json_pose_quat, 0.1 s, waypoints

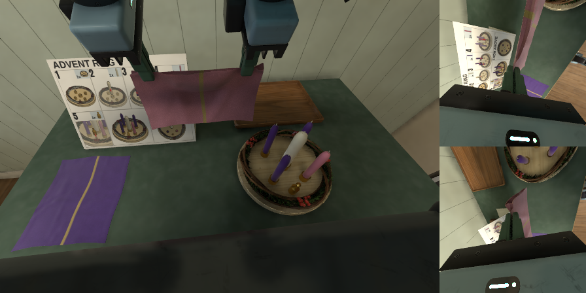R 460 -84 361, 34 -1 -94, -94 0 -34, 3. L 460 90 362, 34 1 -94, -94 0 -34, 3. Base. Head -6 54. Camera 181 -7 514, 58 -6 -81, -10 -99 0
{"right": {"position": [0.460, -0.084, 0.361], "rotation": [0.121, -0.696, 0.697, -0.125], "gripper": 0.003}, "left": {"position": [0.460, 0.090, 0.362], "rotation": [0.125, -0.697, 0.696, -0.121], "gripper": 0.003}, "base": [0.000, 0.000, 0.000], "head": [-0.101, 0.947]}

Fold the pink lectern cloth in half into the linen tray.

{"right": {"rotation": [0.120, -0.696, 0.697, -0.124], "gripper": 0.001}, "left": {"rotation": [0.124, -0.697, 0.696, -0.121], "gripper": 0.000}, "base": [0.010, -0.031, 0.000]}
